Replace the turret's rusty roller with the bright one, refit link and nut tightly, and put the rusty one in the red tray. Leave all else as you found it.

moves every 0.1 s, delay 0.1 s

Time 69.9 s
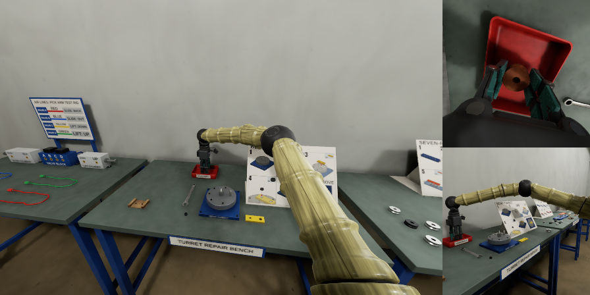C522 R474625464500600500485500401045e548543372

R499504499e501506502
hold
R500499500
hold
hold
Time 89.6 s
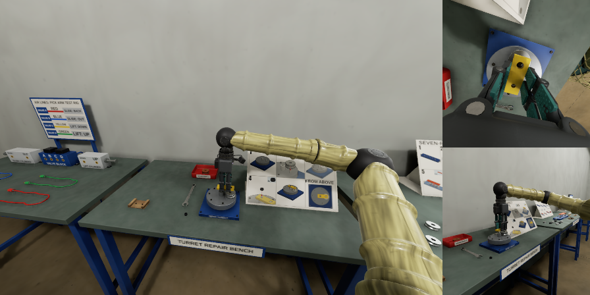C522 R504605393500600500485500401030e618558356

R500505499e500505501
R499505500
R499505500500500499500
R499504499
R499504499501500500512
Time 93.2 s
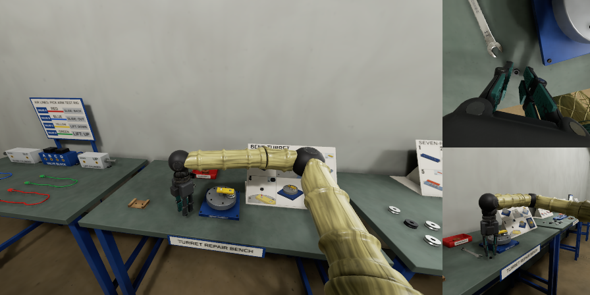C522 R459624377500600500573500432024e579565374

R500512500e501507501
R500508500e500505501
R500505499
R500502500
hold
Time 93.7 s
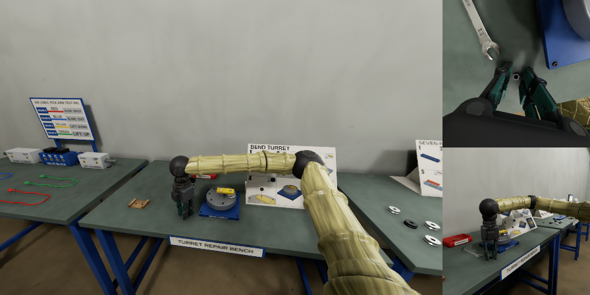C522 R459629377500600500573500432024e579568374

R499499500500500500476
hold
R500500500
hold
hold
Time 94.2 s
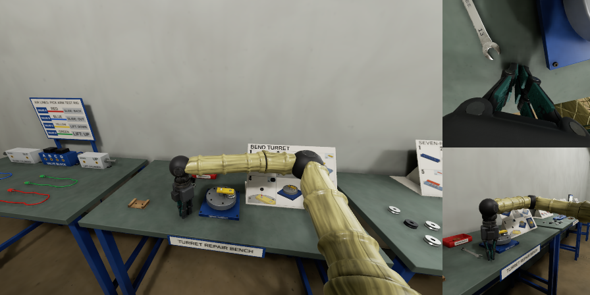C522 R459629377500600500573500432007e579568374

hold
R500494500500497500500
R502486500501493500500
R508475503501485500500e507492497
R515467506500477500500e513492495
R523463510500471500500e521489492
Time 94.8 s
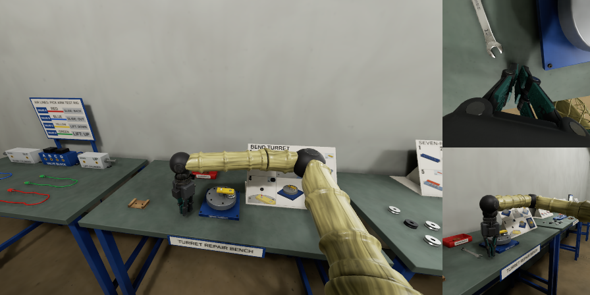C522 R461623378500600501581501441007e581565373

R530463512500469499500e526488490
R534465513500468499500e529491489
R536468515500467499500e529496489
R538472517500467499500e531499488
R539476517500468499500e531499487
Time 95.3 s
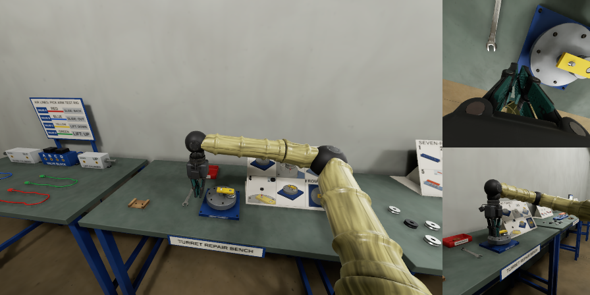C522 R477604384499600501600501495006e595561368

R540483517501469499500e530503487
R539491516501471499500e530507487
R530505513500475500500e523510490
R519516508500479500500e517512493
R509519504500486499500e509511497
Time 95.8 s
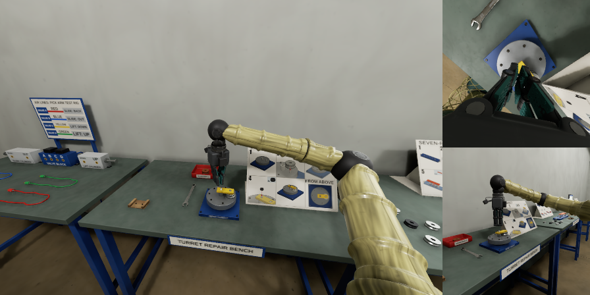C522 R498598393499600500586501551006e612565360

R503514501500492499500
R500507500
hold
hold
hold
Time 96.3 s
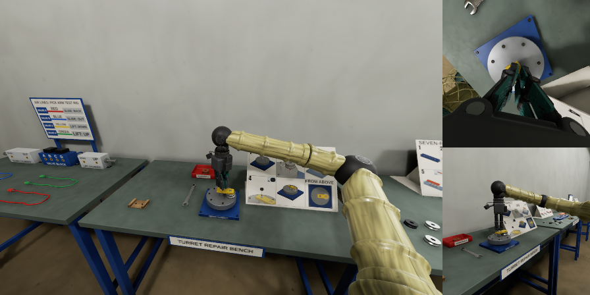C522 R500604394500600500580500560006e613567360

R499500499
R498501499501500500500
hold
R499502499
R499503500
R500503500
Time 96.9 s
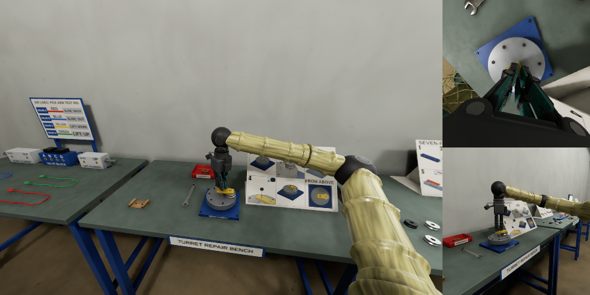C522 R499605394500600501580500560006e613567360

R500502500
R500502500
R499502500
hold
hold
R499502499500521500500e500500500
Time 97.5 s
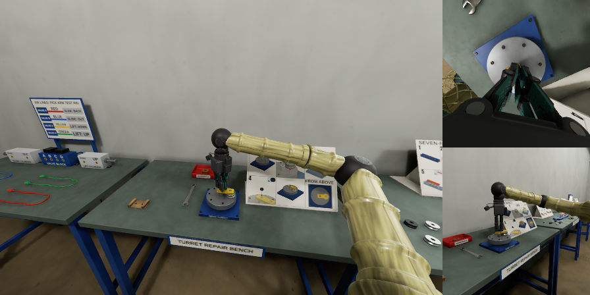C522 R499606394500600501580500560006e613567360

R500502500500542500500
R500502500500550500500e501496499
R500502500500551500500
R500502500499551501500e500496499
R500502500499552501500e501498499
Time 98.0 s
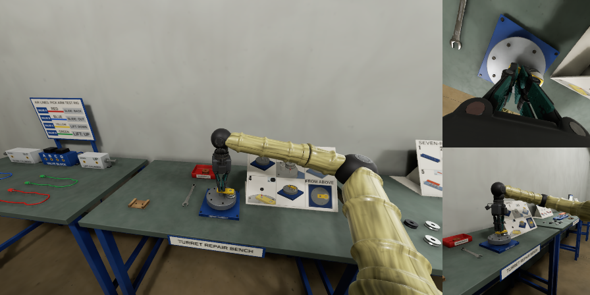C522 R499606394501600501600500497006e613565360

R500502500500552500500
R500502500500552500500e500495499
R500502500499553500500
R500502500499554500500e501496499
R500502499500554500500
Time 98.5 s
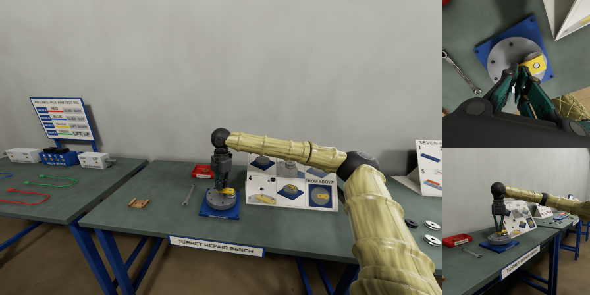C522 R499605394501600500554500416006e613562359

R500502500500554500500e501496499
R500502500499553500500
R500502500499553501500e502496498
R500502499500554501500e502497498
R500502499500554500500
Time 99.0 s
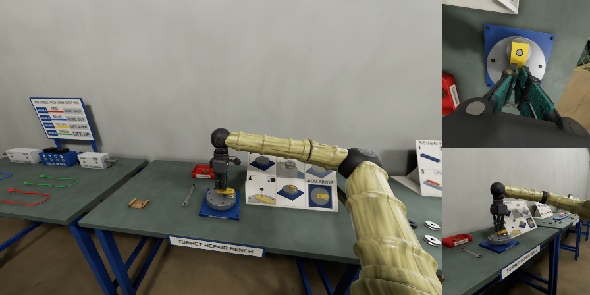C522 R499606394500600500460500408006e613559359

R500501500499553500500e501494498
R500501500499553500500
R500501500499554501500e501495498
R500501499499554501500e502496498
R500501499499553500500e500496499
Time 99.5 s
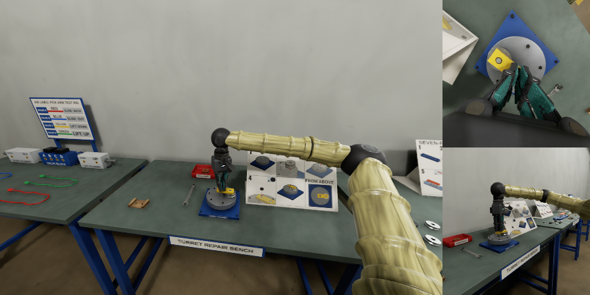C522 R499605394500600499401500483006e614555358

R500501499499553500500
R500501500499553500500e500493498
R500501500499553500500
R500501500500553500500e501494498
R500501500500553500500
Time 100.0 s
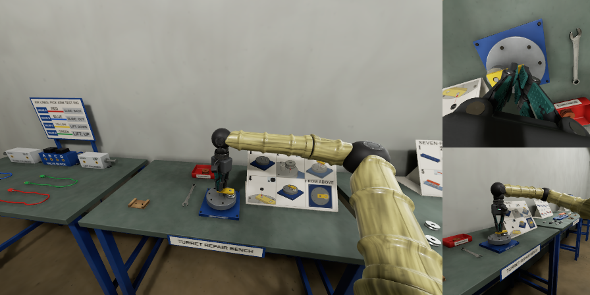C522 R499606394499600500440500580006e614551356

R500501500500553501500e502494497
R500501500500544501500
R500501500499525500500
R500501500500510500500
R500501500500505500500
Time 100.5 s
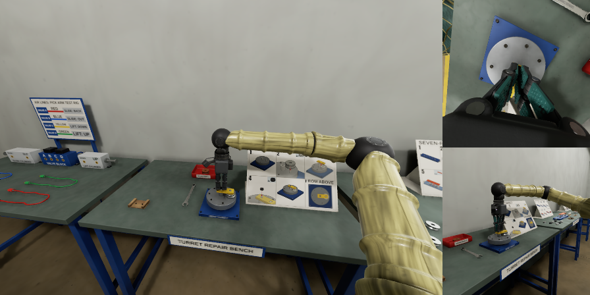C522 R499606394499600500506500600006e614548356

R498502499500504500500e499495499
R494503497499503500500e492474495
R493503496499502500500e487453488
R495503497500503500500e485443482
R499502499500505500500e486445479
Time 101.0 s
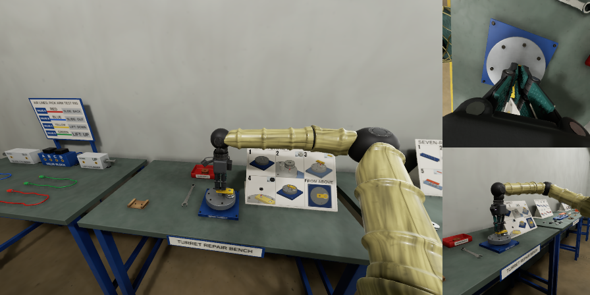C522 R498606394499600500514500599006e610537352

R499502499500505500500e486456483
R498502499500504500500e486468488
R499502499500504500500e486472489
R499502499500504500500e487474489
R498502499500504500500e486475489
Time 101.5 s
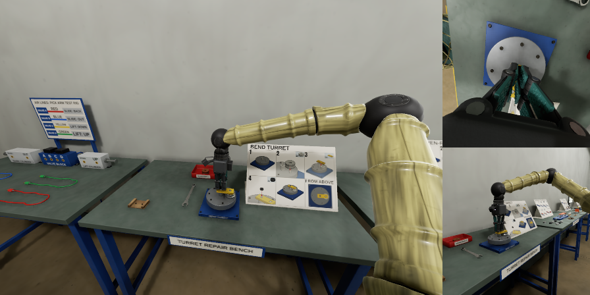C522 R500606394499600501524500597006e603513343

R498502499500504500500e484476490
R498502499499504500500e484477489
R499502499500504500500e483477489
R499502499500504500500e483479489
R499502499500504500500e483481491
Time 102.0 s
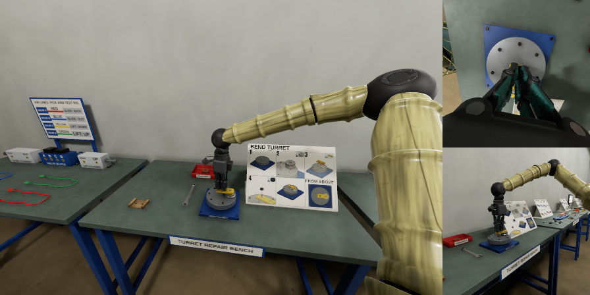C522 R500606394499600501531500595006e597503338

R499502499500504500500e484482491
R499502499500504500500e483483491
R499502499500504500500e483484491
R499502499500504500500e484486492
R499503499500504500500e484487493
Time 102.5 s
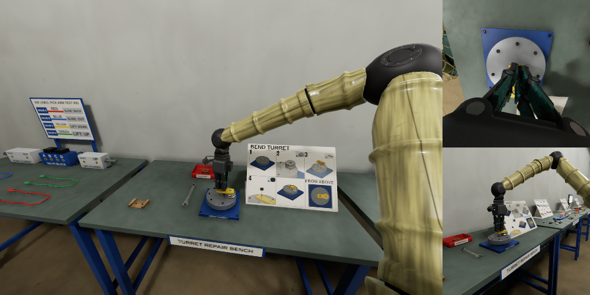C522 R500606394499600501539500592006e588493333

R499502499500504500500e484487492
R499503499499507500500e473481487
R499503499499513500500e454469478
R499503499500518499500e439464472
R499503499500520499500e433468471
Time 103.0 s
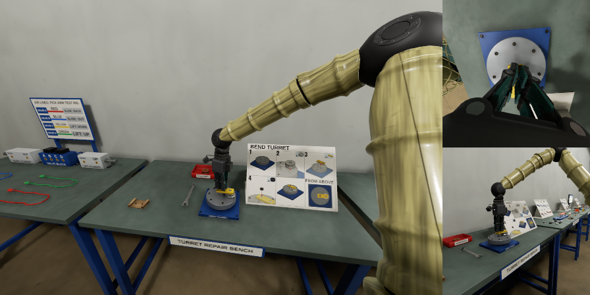C522 R499605394498600500552501586006e575483326

R499504499500521499500e434475472
R499504499500519499500e441483476
R499503499500511499500e462491486
hold
hold
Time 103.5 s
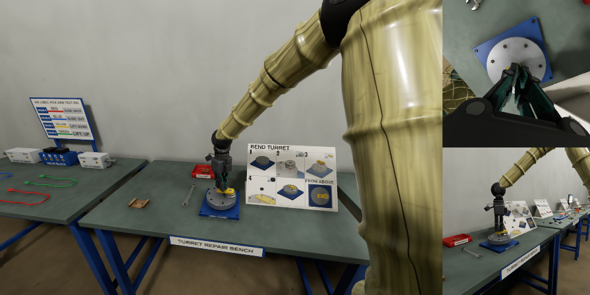C522 R500605394499600501577500564006e548471314

hold
R500500500500500500500
hold
hold
hold
R499500500500500500514
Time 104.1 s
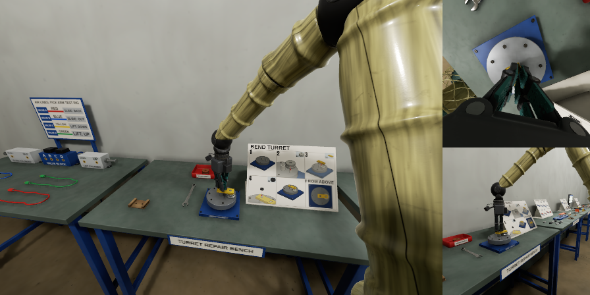C522 R500605394499600501577500563006e547471313

hold
hold
hold
R500500500500497500500
R500501499500479499500e517505508
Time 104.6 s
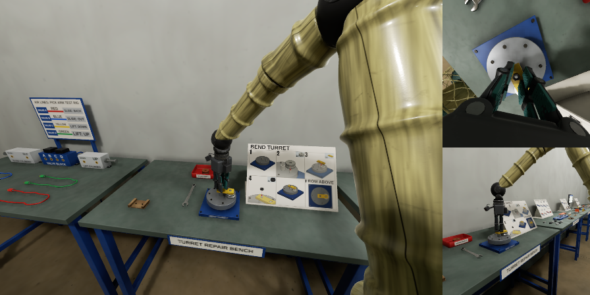C522 R500605394499600501577500563020e547471313

R499502499500458499500
R500502500500447500500e544515520
R500501500500445500500e548518521
R500500500500445500500
R500500500500445500500e542522520
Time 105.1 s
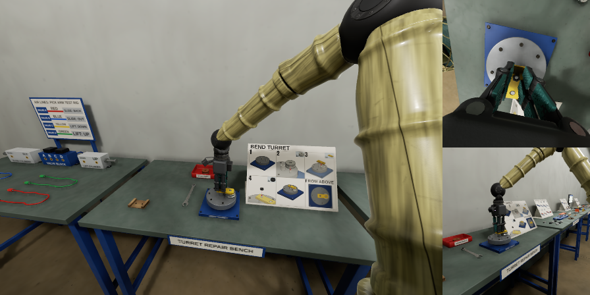C522 R499606394500600500516500599020e564477321

R499499500500446500500e541524520
R500500499500446500500
R500500500500445500500e534527518
R499500499500445500500
R500499500500446500500e528527517
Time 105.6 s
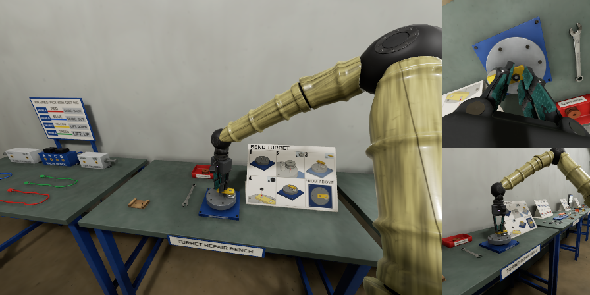C522 R500606394500600500417500556020e587492333

R500500500500446500500
R500500500500445500500e522527515
R499500499500445500500
R499500499500445500500e517525513
R499500500501445500500
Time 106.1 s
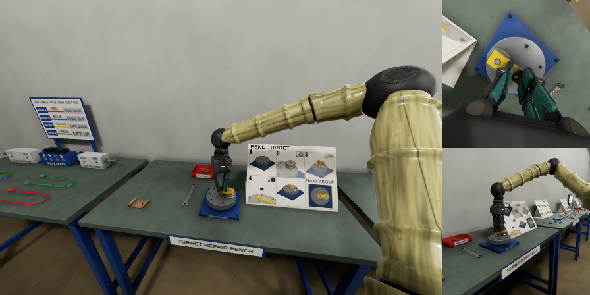C522 R499606394500600499409499458020e598506340

R500500500501445500500e514523511
R500500499500445499500
R500500500500446499500e510521510
R499500500500445500500
R500500500500445500500e510520508
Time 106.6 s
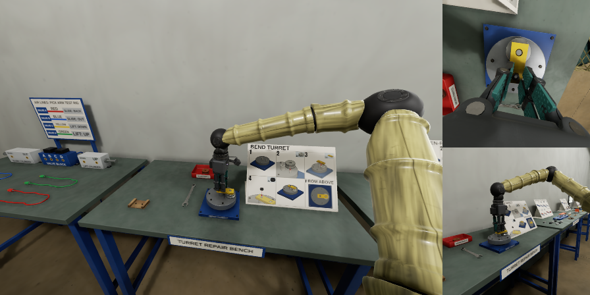C522 R499606394501600500479500402020e604515345

R500500500501445500500
R499500499501446500500e507517506
R499500499500447499500
R500499500500448499500e506516506
R500499500500448500500
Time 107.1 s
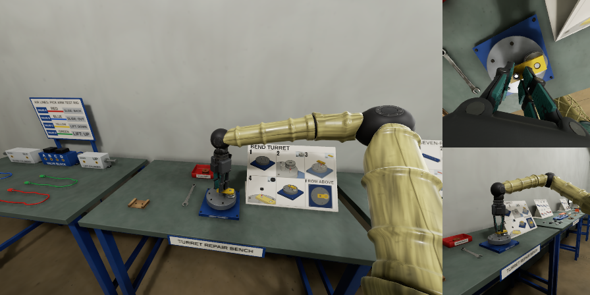C522 R499606394501600500578499438020e608526349

R500500499500448500500
R499500500500448500500e505514505
R499500500500461500500
R500501500500482500500
hold
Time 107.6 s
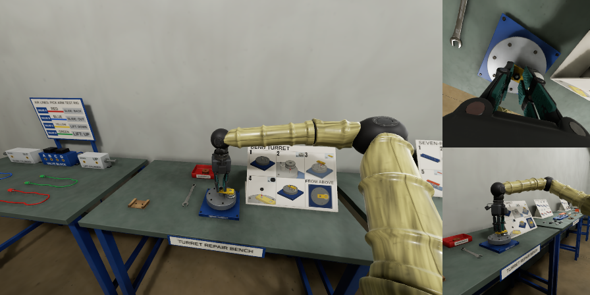C522 R499606394500600500599500513020e610532351

R499499499500500500480
hold
hold
hold
hold
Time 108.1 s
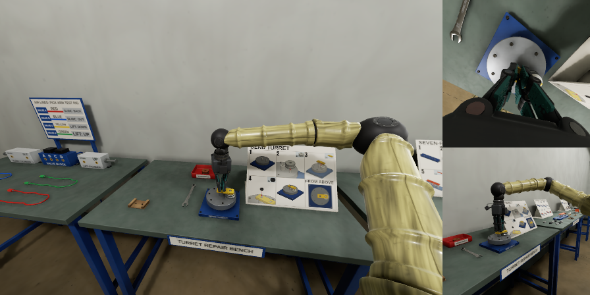C522 R499606394500600500599500517008e610532351

R499500499500513500500
R499500499500535500500e498493497
R499500499500548500500
R499500499500552500500e495487496
R499500499500553500500
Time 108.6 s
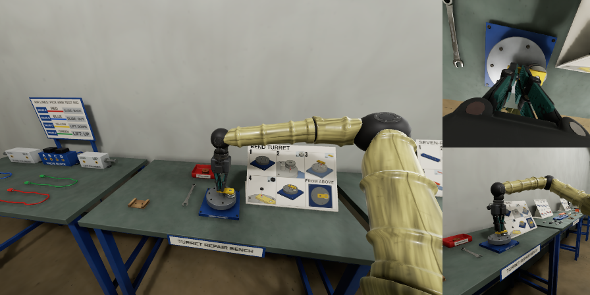C522 R499606394501600501590500456008e609527349

R499500499500553501500e495486495
R499500499500553501500
R499500499499554500500e493484494
R499500499499555500500
R499500499499555500500e492483493
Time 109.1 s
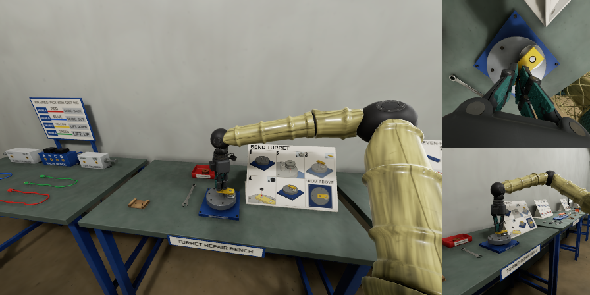C522 R499606394501600500521500402008e606521347

R499500499500555500500
R499500499500555500500e491482492
R499500499500555500500
R499500499499555501500e489480491
R499500499499554501500
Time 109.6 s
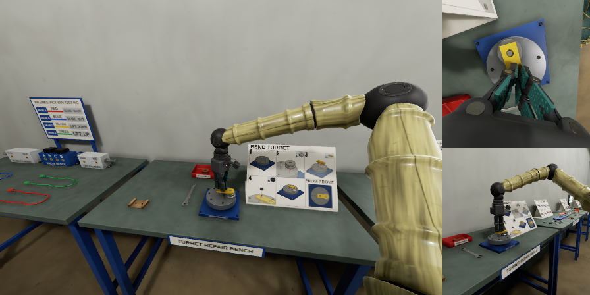C522 R500606394500600499421500439008e600508341

R499500499500554500500e485478489
R499500499500555500500
R499500499499555500500e480476487
R499501499499555500500e477475486
R499501499500555500500e474474485
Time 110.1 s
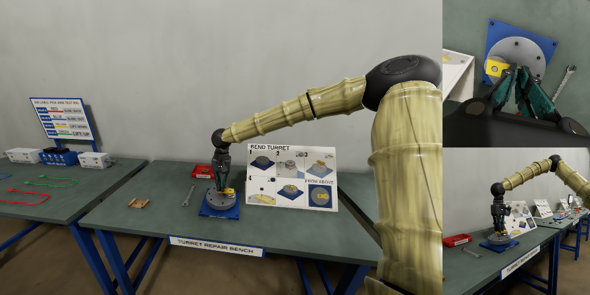C522 R500606394499600499407499536008e590495334

R499501499500555500500
R499501499499555500500e468474483
R499501499499555500500e466476483
R499501499499555499500e463476482
R499501499500555499500
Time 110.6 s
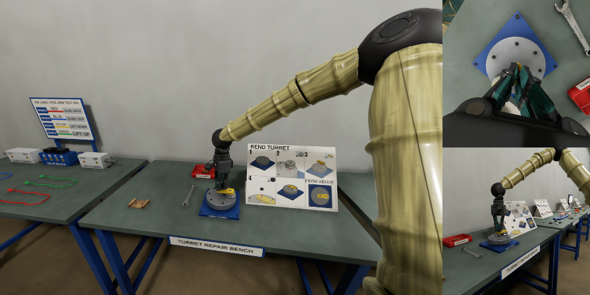C522 R500606394498600500473500596008e577484327

R499501499500555499500e456478480
R499502499500552500500
R499502499500547500500e459486484
R499502500500542499500
R499501500500530499500e464491487
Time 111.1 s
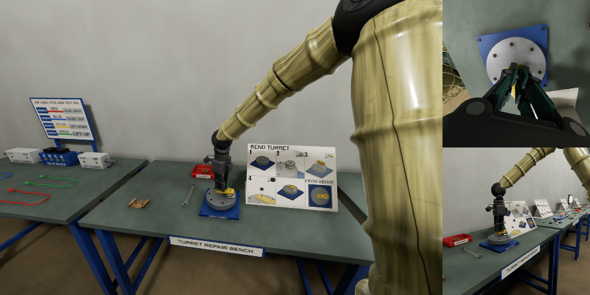C522 R500606394499600501563500578008e556473317

R499501500500514500500
hold
hold
R499501500500499500512
hold
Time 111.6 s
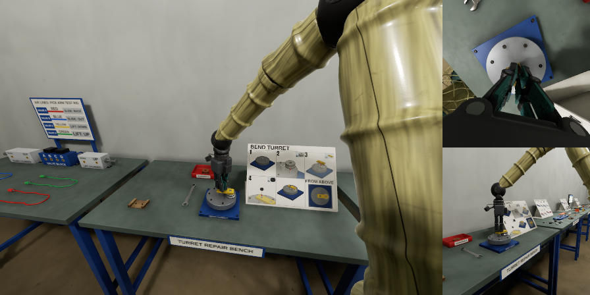C522 R500606394499600501577500563009e547471314

hold
hold
R500500499500495500500
R500500499500475499500
R500500500500455499500e537511516
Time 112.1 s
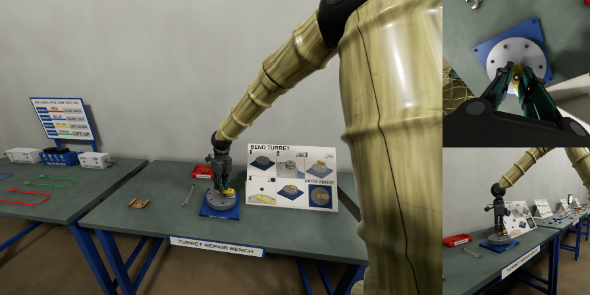C522 R500606394499600501572500569020e548471314

R500500500500446500500
R500500500500445500500e547519521
R499499500500445500500
R499499500500446500500e542524521
R500500500500445500500
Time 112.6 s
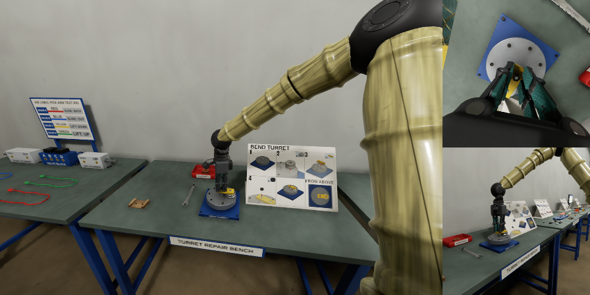C522 R499606394499600500481500598020e569479324

R500500500500445500500e536527520
R499500500500445500500
R500500500500446500500e530528518
R500500499500446500500
R500500499500445500500e524527516
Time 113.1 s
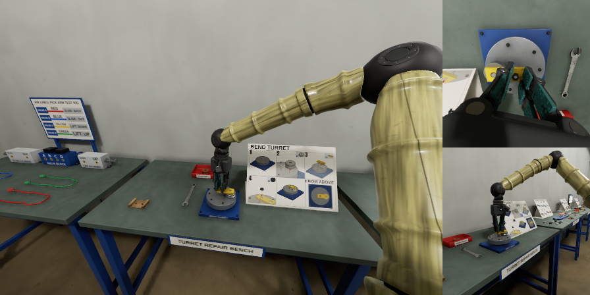C522 R500606394499600499406500534020e588493333

R499500499500445499500
R499500500501445500500e518526514
R500500500501445500500
R501500500500445500500e515525512
R499500500500445499500
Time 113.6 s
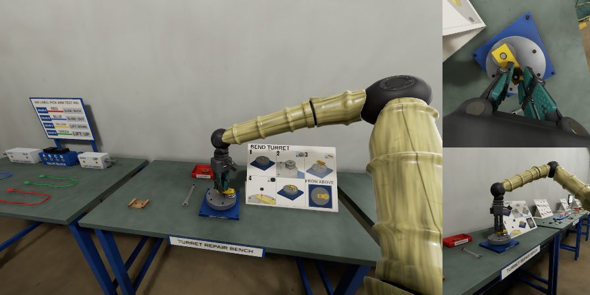C522 R499606394500600500422500437020e599507341

R499500500500445499500e511522510
R499500499500445500500
R500500499500445500500e511520508
R500500499501445500500
R500500500501445500500e509518507
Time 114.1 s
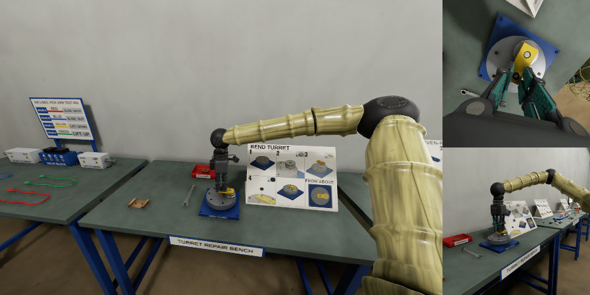C522 R499606394501600500513500401020e605518346

R500500500500446500500
R500500500500447499500e506517507
R499500500500448499500
R499500500500448500500e505515505
R499500499500448500500
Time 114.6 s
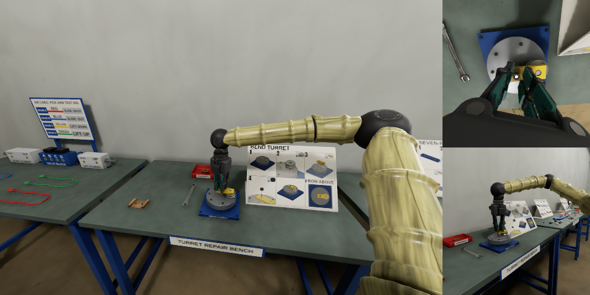C522 R499606394501600500590499457020e608527349

R500500499501449500500e506514504
R499500500501465500500
R500500500500486500500
hold
R500500499500500500480
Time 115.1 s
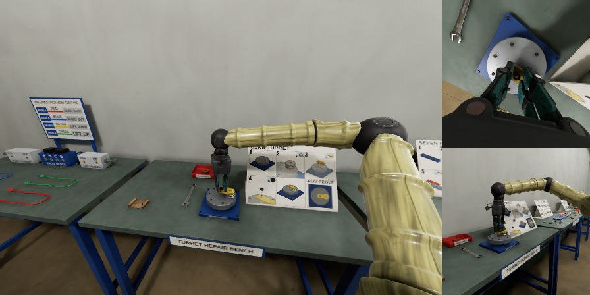C522 R499606394500600501599500517020e610532351

hold
hold
hold
R499499499500502500500
R499499499500518500500
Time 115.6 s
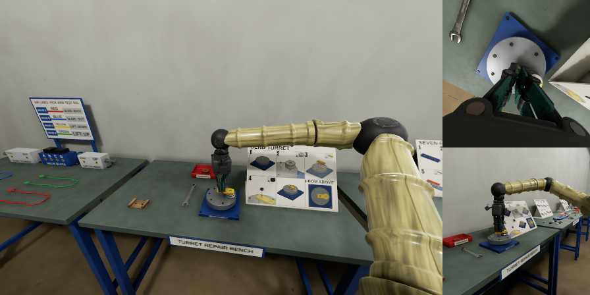C522 R499606394500600501599500517007e611532351

R499499499499538500500e497491497
R499499499499550500500
R499499499500552501500e495487496
R499499499500552500500
R499499499500552500500e494486495
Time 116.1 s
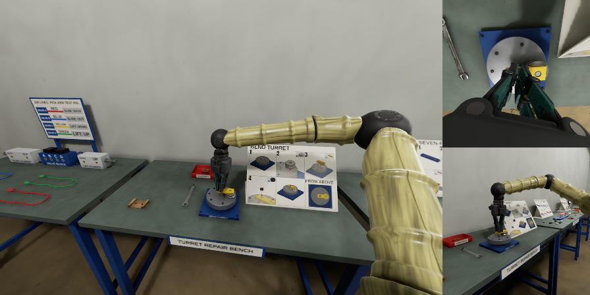C522 R499606394501600501583500444006e609527349

R499499499500553500500
R499500499499553501500e494485494
R499500499499553501500e494485494
R499500499500554500500
R499500499500554500500e491482493
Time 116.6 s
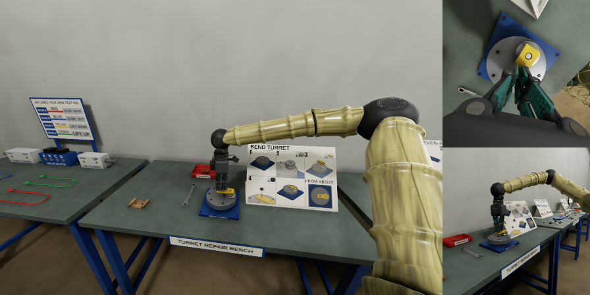C522 R499606394500600500499500400006e605519346

R499500499499555500500
R499500499499555500500e489481491
R499500499500555500500
R499500499500555500500e487479490
R499500499500555500500
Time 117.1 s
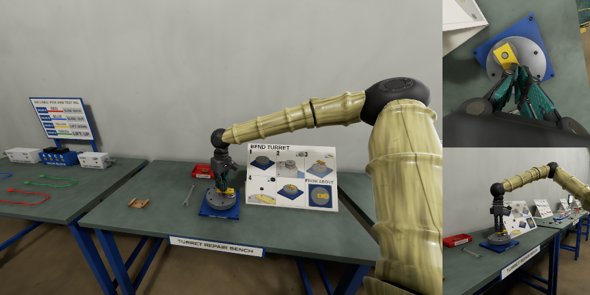C522 R500606394500600499409500458006e598506340

R499500499500555501500e483477488
R499500499500555501500
R499500499499555500500e478475486
R499500499499555500500
R499500499499555500500e472475484
